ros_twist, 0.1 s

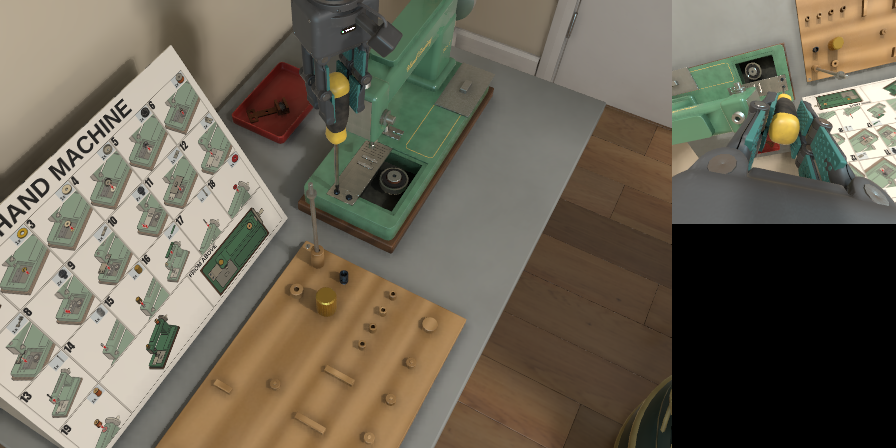R 911 28 240, 0 1 -100, 68 73 0, 27. Base. Camera 727 605 840, 17 -54 -82, -96 -29 -1

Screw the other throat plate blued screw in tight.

twist: {linear: {x: 0.005, y: -0.004, z: -0.008}, angular: {x: 0.01, y: 0.00, z: -0.63}}
gripper: {position: 0.000}
cmd_vel: {linear: {x: 0.000, y: 0.000}, angular: {z: 0.00}}
